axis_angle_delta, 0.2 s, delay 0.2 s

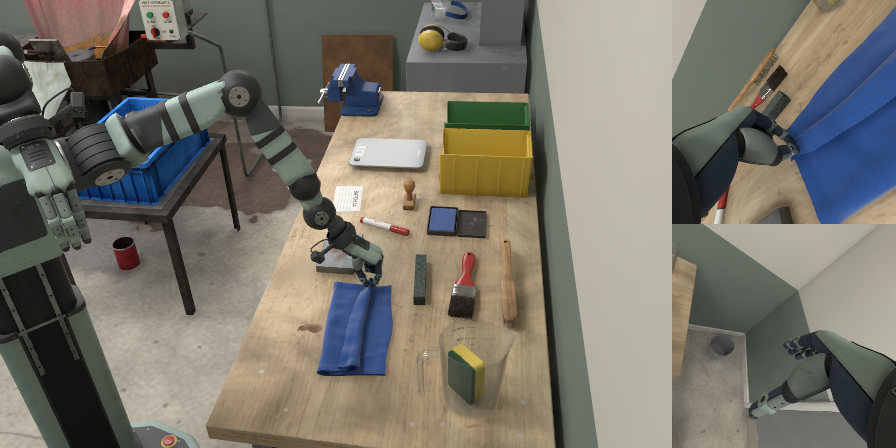R 455 91 492, 0 0 -100, 100 0 0, 81, tips 13 -10 103, 18 89 104, 3 90 105, -11 90 102. L 355 640 33, 0 1 -100, -65 -76 -1, 0, tips 14 -35 104, 15 -49 105, 5 -38 53, -8 -36 48. Camera 1294 11 980, -71 42 -57, 55 83 -7

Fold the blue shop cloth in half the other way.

right position: 0.0 0.0 0.0
left position: 0.0 0.0 0.0; rotation: -0.31 0.82 0.48 0.1; gripper: 1.8; thumb: -0.2 1.7 0.0; index: -0.2 -1.1 0.1; middle: 0.0 0.2 0.9; ring: 0.0 0.2 0.7
